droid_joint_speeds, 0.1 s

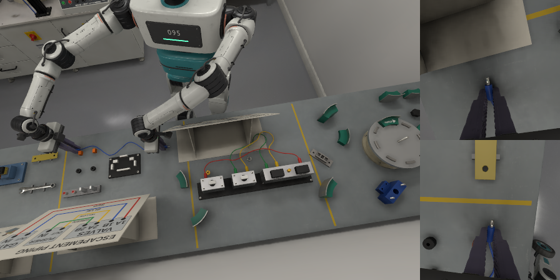R joints 81 48 -94 45 -82 78 -108, 567 -476 13, 2 8 -100, -97 -23 -4, 11. L joints 98 -8 -123 63 -61 66 -16, 474 -52 13, -8 0 -100, 97 23 -7, 11. Torso joints 388. Base. Camera 738 290 894, -36 -13 -93, -20 98 -6

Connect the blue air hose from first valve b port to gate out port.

[0.14, 0.14, 0.01, 0.25, -0.04, 0.11, 0.12, 1.00, 0.16, 0.05, 0.07, 0.16, 0.04, 0.06, 0.08, 1.00, 0.000, 0.000, 0.000, 0.00]
